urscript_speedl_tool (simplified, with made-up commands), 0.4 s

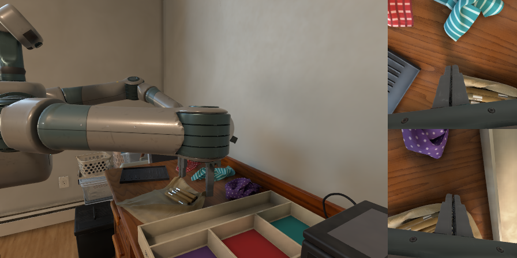R 63 371 753, 1 100 0, 12 0 -99, 3. L -44 374 930, -1 100 0, 83 1 -55, 1. Base. Camera 423, 0 18 98, 100 -2 0

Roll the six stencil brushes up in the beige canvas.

right: speedl(in_tool([-0.048, 0.023, -0.040, 0.00, 0.00, 0.00]), a=5)
right: rq_move(243)
left: speedl(in_tool([-0.046, -0.021, -0.043, 0.00, 0.00, 0.00]), a=5)
left: rq_move(255)
set_base([0.000, 0.000, 0.000])
